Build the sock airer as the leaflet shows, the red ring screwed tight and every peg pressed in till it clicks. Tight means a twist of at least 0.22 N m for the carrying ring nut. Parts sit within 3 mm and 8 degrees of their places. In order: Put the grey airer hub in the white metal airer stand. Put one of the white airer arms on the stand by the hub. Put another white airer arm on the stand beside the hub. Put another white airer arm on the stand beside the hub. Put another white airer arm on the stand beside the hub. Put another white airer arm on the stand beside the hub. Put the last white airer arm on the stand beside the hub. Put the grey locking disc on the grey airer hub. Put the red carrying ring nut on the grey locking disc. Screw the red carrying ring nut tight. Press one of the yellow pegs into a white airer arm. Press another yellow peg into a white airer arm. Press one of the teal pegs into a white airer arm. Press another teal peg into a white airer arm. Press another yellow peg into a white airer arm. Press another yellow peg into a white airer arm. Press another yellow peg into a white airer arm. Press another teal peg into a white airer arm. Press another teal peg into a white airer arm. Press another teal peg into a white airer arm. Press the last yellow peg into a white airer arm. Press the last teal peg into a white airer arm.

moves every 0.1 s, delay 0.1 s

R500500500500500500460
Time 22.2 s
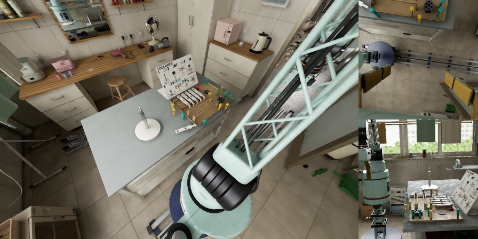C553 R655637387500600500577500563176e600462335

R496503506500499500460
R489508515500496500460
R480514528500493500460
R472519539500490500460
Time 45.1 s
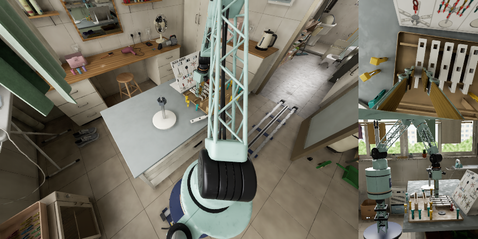C553 R548689475500600501578500563025e544507408

R500474500
R500462499
R500460501
R500467500
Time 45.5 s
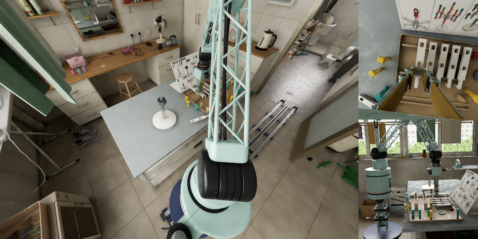C553 R548679475500600502578499563025e544500403

R500479500
R500491501
hold
hold
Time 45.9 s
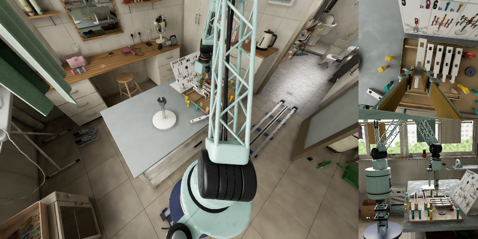C553 R548669475500600501578500563025e544494398

hold
R490494493500499500500
R478488486500498500500
R465481478501496499500
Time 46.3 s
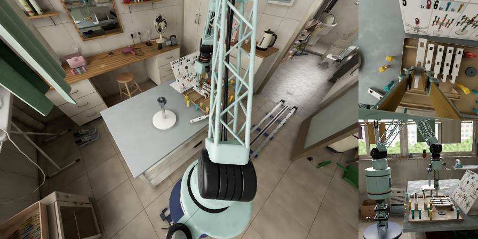C553 R546668473499600500577500564025e542493397

R455477472500494500500
R450474468499493500500
R450473468498493501500
R449473468497494501500
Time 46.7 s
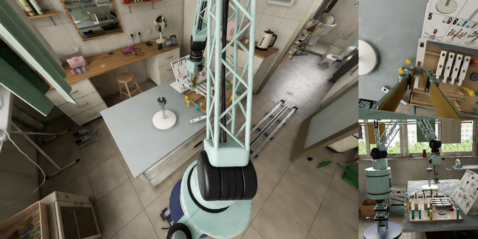C553 R528658462501600503572497570025e531481386

R449473468497494501500
R449474467498493502500
R449474467498494502500
R449473468498494502500
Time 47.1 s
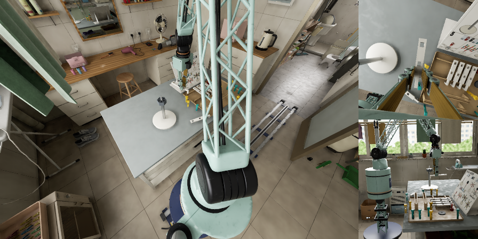C553 R506646447501600503564497576025e518470372

R449473468497493501500
R449473468497493502500
R449474468498494502500
R449474468498494502500
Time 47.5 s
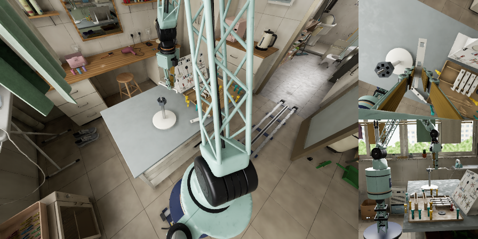C553 R483634433501600503556497583025e508462357

R450475468498493502500
R455481472498494502500
R463490477498495502500
R474505485
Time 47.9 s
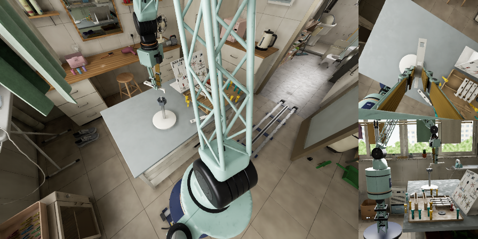C553 R462624419501600503548497587025e500456343

R484517492498499502500
R492521497
R498518499499500501500
R501510500
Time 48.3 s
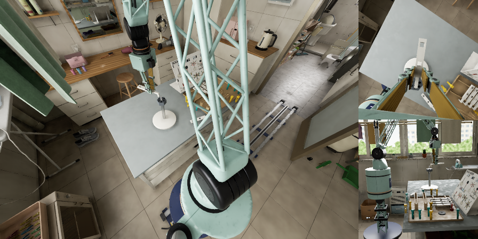C553 R454629414500600501546499589025e495458344

hold
hold
hold
hold
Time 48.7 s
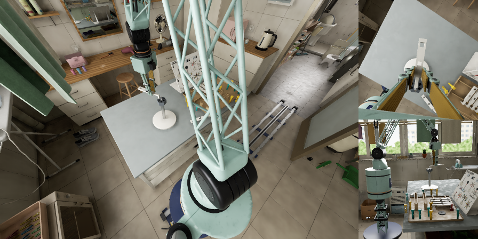C553 R454632414499600501546499589025e495459346

R499504500
R499508500500499500500
R500510500
R500510500500500500500
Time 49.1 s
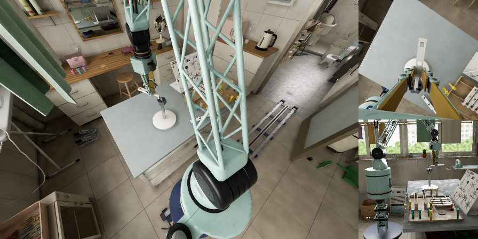C553 R454633414499600501546499589025e494460347

R500511500
R500511500
R500506500
hold
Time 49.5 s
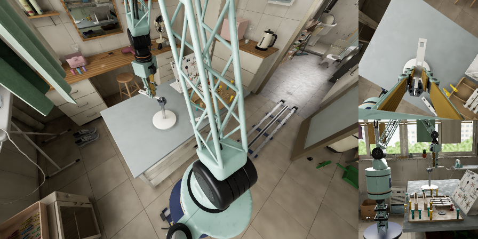C553 R454639414500600500545500589025e492462350

hold
hold
R500501500500500500515
R500501500500500500512
hold
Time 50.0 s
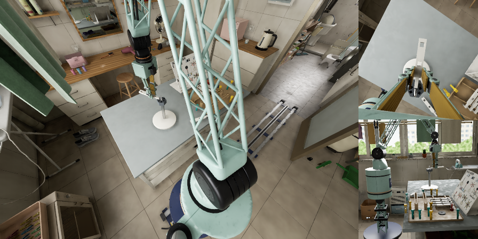C553 R454639414500600501545499589025e492462350

hold
hold
hold
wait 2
R502488501
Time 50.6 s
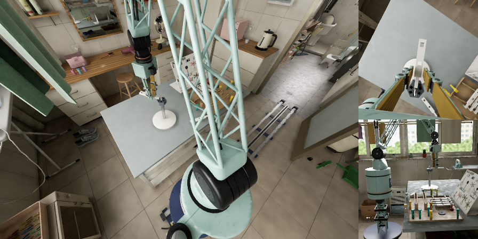C553 R454639414500600501545499589037e492462350

R506478504
R516480510500502500500
R526493518499504500496
R538507525499505500500
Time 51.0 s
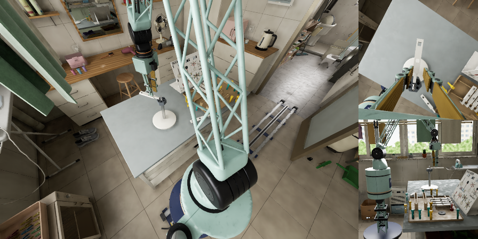C552 R457632416499600501546499589037e496459347

R548516530500505500500
R552520534500506499500
R553520535500506499500
R552519535501506499500
